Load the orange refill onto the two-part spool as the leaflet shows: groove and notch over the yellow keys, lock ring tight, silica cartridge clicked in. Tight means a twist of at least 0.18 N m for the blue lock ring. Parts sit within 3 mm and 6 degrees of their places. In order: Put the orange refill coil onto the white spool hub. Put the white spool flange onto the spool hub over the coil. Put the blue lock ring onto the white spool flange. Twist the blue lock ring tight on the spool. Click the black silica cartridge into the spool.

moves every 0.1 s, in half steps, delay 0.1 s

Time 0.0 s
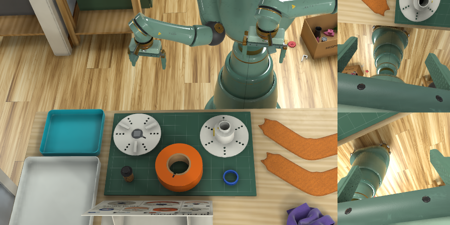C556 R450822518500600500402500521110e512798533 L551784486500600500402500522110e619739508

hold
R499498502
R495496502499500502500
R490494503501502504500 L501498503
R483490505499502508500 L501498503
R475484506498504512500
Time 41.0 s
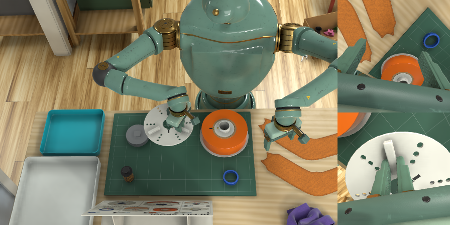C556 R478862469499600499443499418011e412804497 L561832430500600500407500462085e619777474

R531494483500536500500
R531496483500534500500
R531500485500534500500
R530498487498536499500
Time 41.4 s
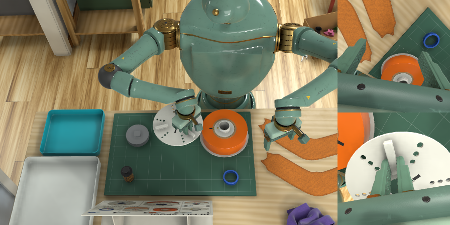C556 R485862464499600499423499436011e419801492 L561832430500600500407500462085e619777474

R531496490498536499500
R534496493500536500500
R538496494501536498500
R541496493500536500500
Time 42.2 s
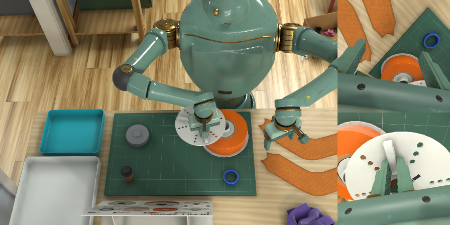C556 R500862460499600500402499482011e432794484 L561832430500600500407500462085e619777474

R530502500500536500500
R525504500501536498500
R523504502501536498500
R520504503500536500500
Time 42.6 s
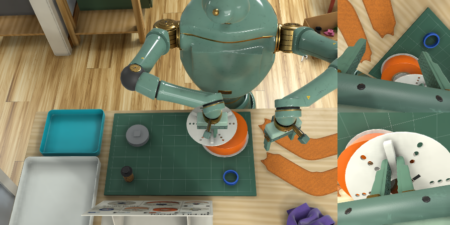C556 R507862459499600500400499509011e440791482 L561832430500600500407500462085e619777474

R518504504500534500500
R517506506500534500500
R515504505498534499500
R511504506500530500500
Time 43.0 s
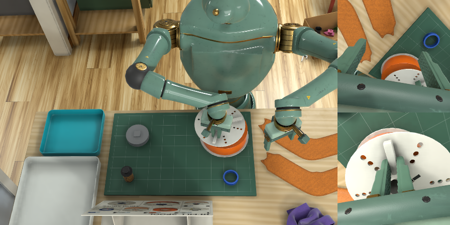C556 R511864460499600500407499535011e444789481 L561832430500600500407500462085e619777474

R506504506501524498500
R504504506501518498500
R501502504500512500500
hold
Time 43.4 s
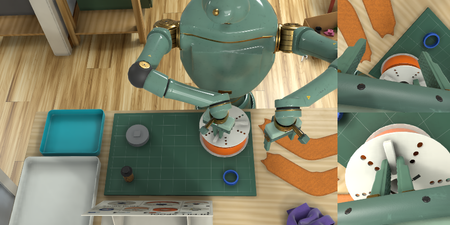C556 R512865460499600500416499554011e447787481 L561832430500600500407500462085e619777474

hold
R497498501501502498500
R495500502
R497500503503502499500
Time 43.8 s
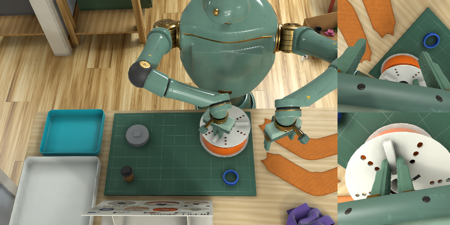C556 R512865461500600500417500556011e446787481 L561832430500600500407500462085e619777474

hold
hold
hold
hold
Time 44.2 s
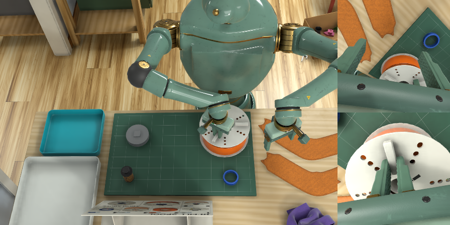C556 R512865461500600501417499556011e446787481 L561832430500600500407500462085e619777474

R499500502
R499502502498498499500
R499504502
R499504502
R499504502
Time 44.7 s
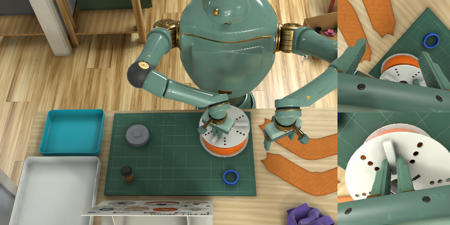C556 R512866461500600500417500555011e446787481 L561832430500600500407500462085e619777474

hold
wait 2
R501500503
R501502503
R499506502
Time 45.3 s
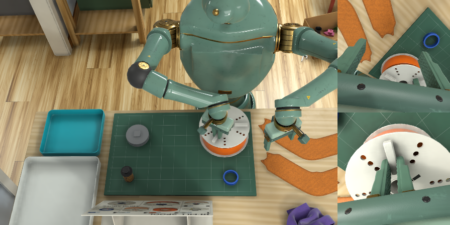C556 R512867461500600500417500555011e446788481 L561832430500600500407500462085e619777474

R499510502
R499510502
R501508503
R501506503
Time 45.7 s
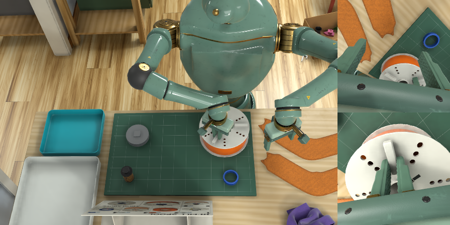C556 R512869461500600500417500555011e446789481 L561832430500600500407500462085e619777474

R499504502
R499502502503500499500
hold
R499498502500500500500
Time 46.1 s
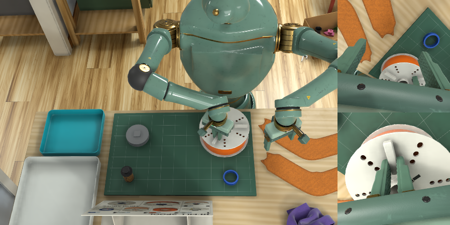C556 R512870461500600500417500555011e446790480 L561832430500600500407500462085e619777474

hold
hold
R500498500
hold
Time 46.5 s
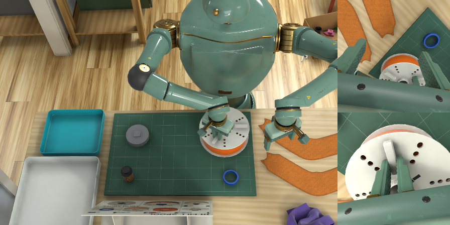C556 R512870461500600500417500555011e446790480 L561832430500600500407500462085e619777474

R500500500
R500502500499500502500
R499502502
R499502502
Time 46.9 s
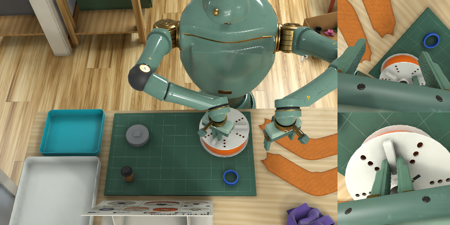C556 R512871461499600500417499555011e446790480 L561832430500600500407500462085e619777474

hold
R500500500
R500500500
hold
hold
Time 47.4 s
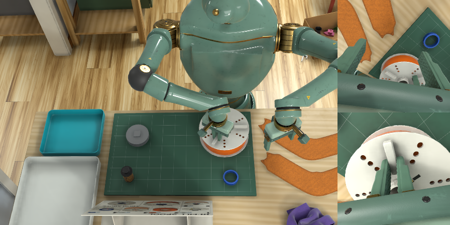C556 R511871461500600500417500555011e446790480 L561832430500600500407500462085e619777474

R502500501
R502502501
R502502501
R502502501500500500519
hold
R499504502
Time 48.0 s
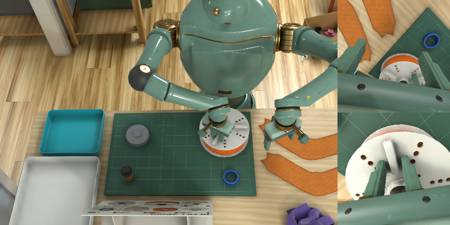C556 R512871461500600500416500555030e446791480 L561832430500600500407500462085e619777474

hold
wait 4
R497490501500500500505
R494476500500500500520
R489462496500498500500
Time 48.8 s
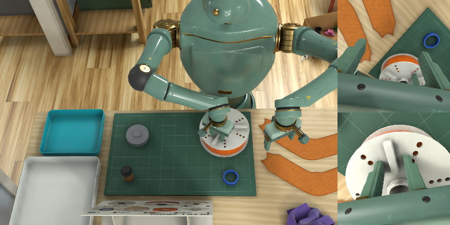C556 R511869461500600500416500555050e446789481 L561832430500600500407500462085e619777474

R481458493
R466464488500496500500
R451472483500494500500 L497500501500500500493
R435478479499494502500 L487504500
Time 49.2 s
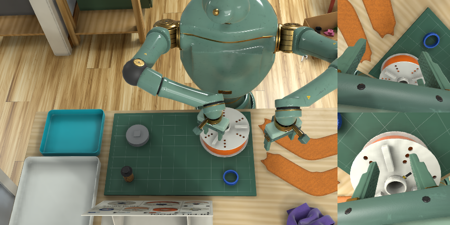C556 R506862459500600500415500553050e442786483 L561832430500600500407500462085e619777474

R424482475499496502500 L477508498
R413484471500496500500 L461516497
R405486469500494500500 L447524494
R401490469500494500500 L436530495500498500500
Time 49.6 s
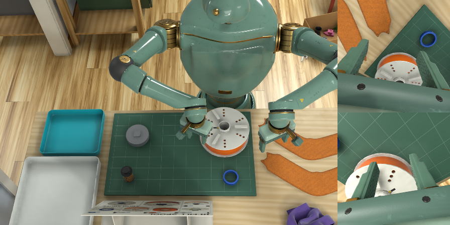C556 R486858452500600500413500549050e426787491 L553835429500600500407500462078e613777470

R402492470499494502500 L434536494
R406494471499494502500 L438538495
R413496471 L444540497500498500500
R416498473499496502500 L449546495
